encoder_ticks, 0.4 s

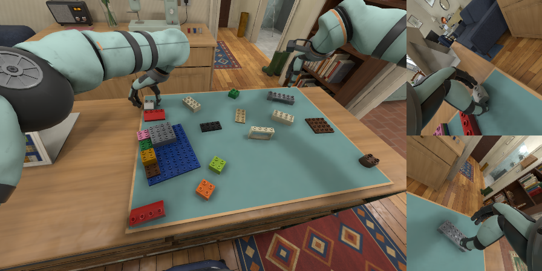R joints 121 82 -97 85 -123 79 -144, 672 -386 95, 0 0 -100, 90 -43 0, 44, tips 13 11 104, 18 68 105, 4 67 105. L joints 126 19 -114 42 146 -126 171, 673 97 26, 0 0 -100, -6 -100 0, 47, tips 13 -9 104, 18 -69 106, 4 -70 105. Torso joints 107. Base. Head -9 32. Camera 251 -15 347, 63 -13 -77, -14 -99 5
3429,2980,949,3015,643,2949,412,44,13,11,104,18,68,105,4,67,105,3487,2269,753,2526,3714,614,3992,47,13,-9,104,18,-69,106,4,-70,105,107,0,0,2048,1951,2407

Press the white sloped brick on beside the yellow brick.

3429,2980,949,3015,643,2949,412,45,13,11,104,18,68,105,4,67,105,3487,2269,753,2526,3715,614,3992,22,13,-23,104,18,-57,106,4,-55,105,107,0,0,2048,1951,2407
